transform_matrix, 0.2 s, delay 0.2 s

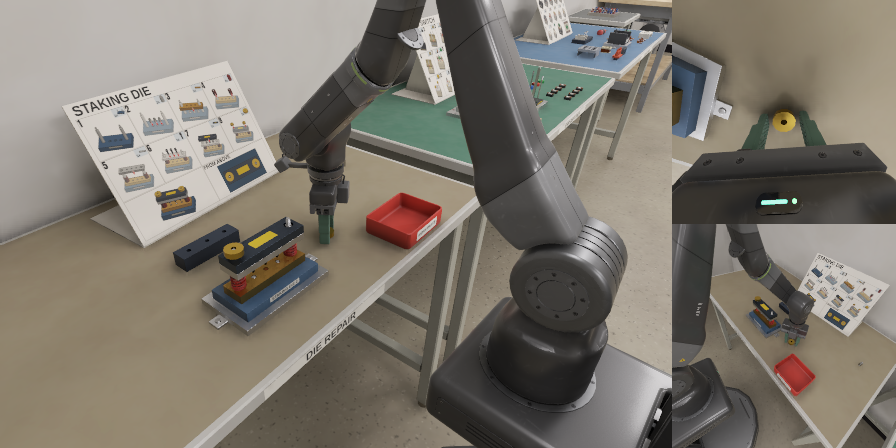R 518 -17 15, 0 0 -100, 58 -82 0, 44. Base. Camera -36 546 544, 57 -61 -54, -73 -68 0
matrix: 0.816 0.578 -0.002 0.518 0.578 -0.816 -0.001 -0.017 -0.002 0.000 -1.000 0.015; gripper: 0.044
base: 0.000 0.000 0.000

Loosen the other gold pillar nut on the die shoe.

matrix: 0.818 0.575 -0.003 0.518 0.575 -0.818 -0.001 -0.017 -0.003 -0.001 -1.000 0.026; gripper: 0.050
